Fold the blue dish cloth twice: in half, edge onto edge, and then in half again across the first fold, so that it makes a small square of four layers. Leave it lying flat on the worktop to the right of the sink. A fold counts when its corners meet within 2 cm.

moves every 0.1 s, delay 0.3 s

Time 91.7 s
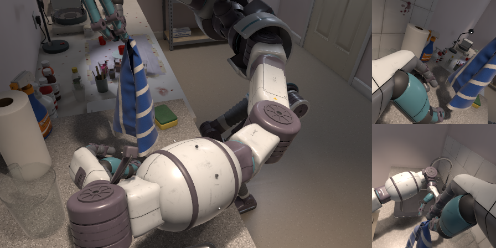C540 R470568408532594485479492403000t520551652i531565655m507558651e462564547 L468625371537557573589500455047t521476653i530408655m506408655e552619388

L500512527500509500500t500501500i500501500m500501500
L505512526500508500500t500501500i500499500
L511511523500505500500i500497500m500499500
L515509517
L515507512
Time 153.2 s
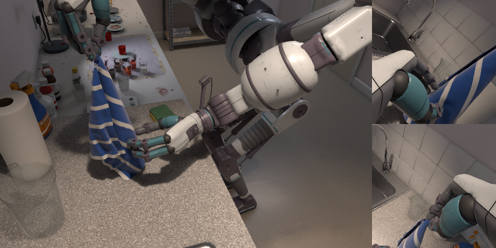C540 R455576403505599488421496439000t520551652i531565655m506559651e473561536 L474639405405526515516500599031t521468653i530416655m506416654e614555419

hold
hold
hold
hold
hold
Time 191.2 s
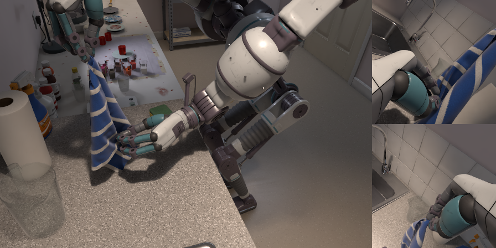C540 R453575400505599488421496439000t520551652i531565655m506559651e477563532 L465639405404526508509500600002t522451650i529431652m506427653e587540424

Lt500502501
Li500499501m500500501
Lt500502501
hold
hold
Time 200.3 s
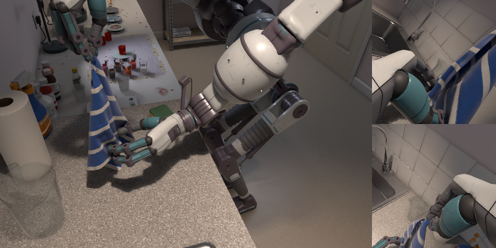C540 R454575401505599488421496439000t520551652i531565655m506559651e476562533 L462639401404526509509500600054t522480653i530405655m506405654e587541422

R500500499 L500500503t500496500i500505500m500505500
L500500503t500496500i500505500m500505500
L500500503t500496500i500505500m500505500
L500499504t500496500i500505500m500505500
L500499504t500496500i500505500m500505500
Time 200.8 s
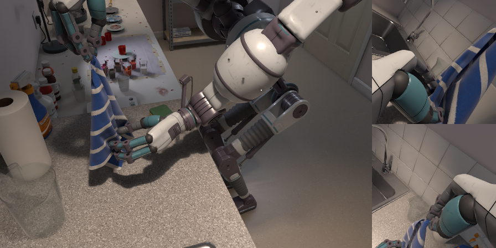C540 R454575401505599488421496439000t520551652i531565655m506559651e476562532 L462639403404526510510500599042t522475653i530413655m506413654e587541422

L500500503t500496500i500505500m500505500
R499500499 L500500503t499496500i500505500m500505500
L500500503t499496500i500505500m500505500
L500500504500501500500t500496500i500505500m500505500
L500500504t500495500i500505500m500505500
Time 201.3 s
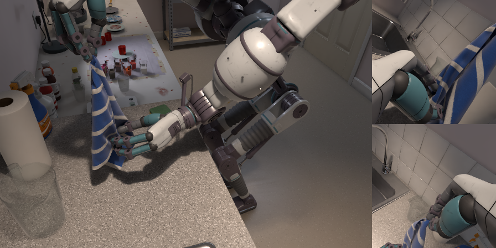C540 R454575401505599488421496439000t520551652i531565655m506559651e476562532 L463638405404526510510501599029t522470653i530420655m506420654e587541423

Lt500495500i500505500m500505500
Lt500495500i500505500m500505500
Lt500495500i500505500m500505500
Lt500495500i500506500m500505500
Lt500495500i500506500m500505500
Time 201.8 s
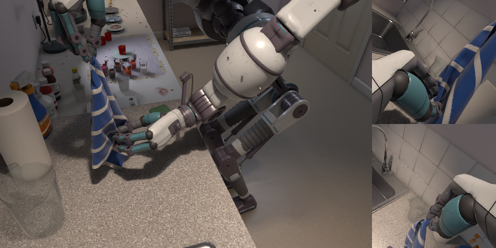C540 R454575400505599488421496439000t520551652i531565655m506559651e476562532 L463638407404526511511501599015t521463653i530428655m506428655e587541423

Lt500495500i500506500m500505500
Lt500495500i500506499m500505500
Lt500495500m500504500
Lt500494500
Lt500495499
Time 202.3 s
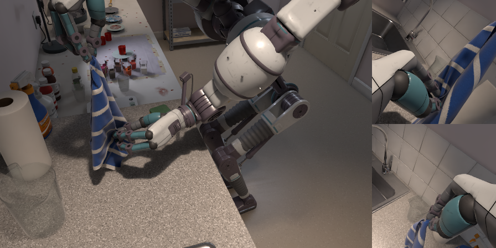C540 R454575400505599488421496439000t520551652i531565655m506559651e476562532 L463638407404526511511501599001t522456653i530435655m506435655e587541423

Lt501486496i499510497m500505498
Lt503474490i499518492m501508495
Lt504464484i498525488m501511493
hold
Lt504467485i495524489m500505497
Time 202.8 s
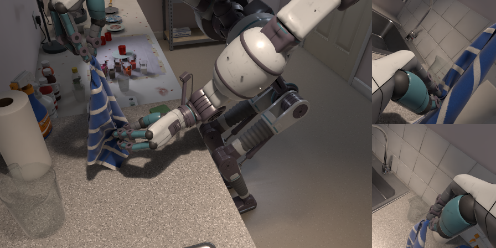C540 R454575400505599488421496439000t520551652i531565655m506559651e476562532 L463638407404526511511501599000t521455654i530436655m506439655e587541423

hold
hold
hold
hold
hold
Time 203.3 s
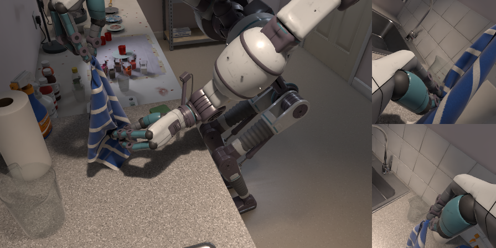C540 R454575400505599488421496439000t520551652i531565655m506559651e476562532 L463638407404526511511501599000t521452653i531436655m506446650e587541423

hold
hold
hold
hold
hold
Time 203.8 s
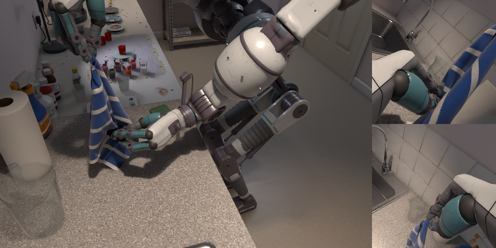C540 R454575400505599488421496439000t520551652i531565655m506559651e476562532 L463638407404526511511501599000t521452653i531437655m506446650e587541423

hold
hold
hold
hold
hold
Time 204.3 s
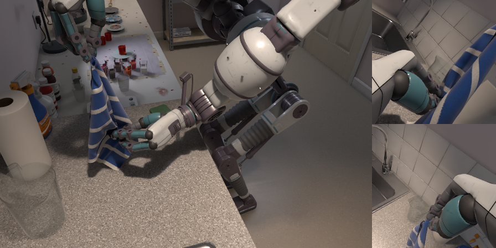C540 R454575400505599488421496439000t520551652i531565655m506559651e476562532 L463638407404526511511501599000t521452653i531437655m506446650e587541423

hold
hold
hold
hold
hold
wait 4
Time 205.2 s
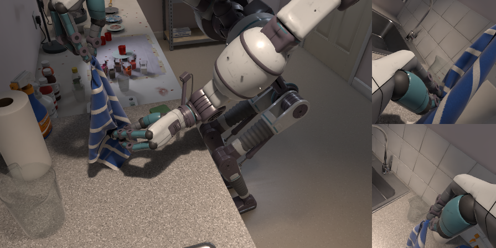C540 R454575400505599488421496439000t520551652i531565655m506559651e476562532 L463638407404526511511501599000t521452653i531437655m506446650e587541423

R500499500 L502499494499502499500
R501498500 L504498487497504497500
R503497500 L508495478495507495500e519495509
R504496501e500502498 L510492472493510493500e526496510
R505496503 L513489467492512492500e535501508
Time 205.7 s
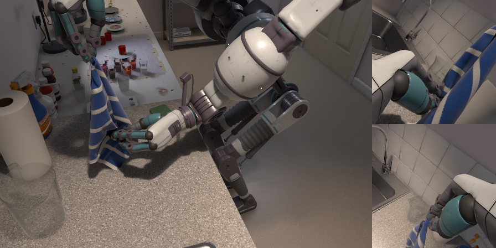C540 R454575400505599488421496439000t520551652i531565655m506559651e476562532 L463638405405527512513501599000t521452653i531437655m506447650e588541423

R505497503501501500500 L515488464491513491500e543509504
R506497503 L516486463491513490500e549519499
R508497503 L516485466491512491500e548525495
R506498503 L511488476494508493500e536523494
R503500503 L506494487496504496500e522517495
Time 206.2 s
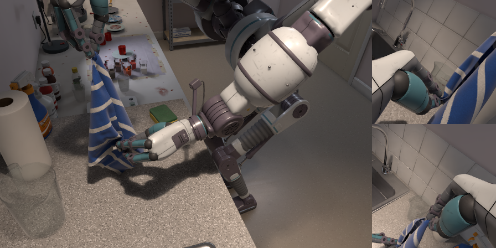C540 R455574402505599488421497439000t520551652i531565655m506559651e476562532 L469635391413542526534511594000t521451653i531436655m506446650e603542426

L502497493498502498500e514513496
R500500501 L502497494498502498500e514514496
R502500500 L503496494498503498500e517519494
R504499500 L504495494498503499500e519524492
R503500501 L503496494498502499500
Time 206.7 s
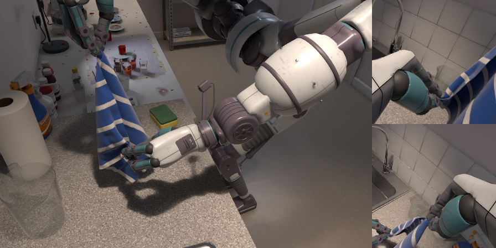C540 R458573403504599489421497439000t520551652i531565655m506559651e476561534 L473631382421552532545515588000t521451653i531436655m506446650e620553423

L504497492499501498500
R500500502 L505497492499501498500
L505497493499502499500e529561483
R504500500 L503497494498503498500
R504500501 L503494492497505497500
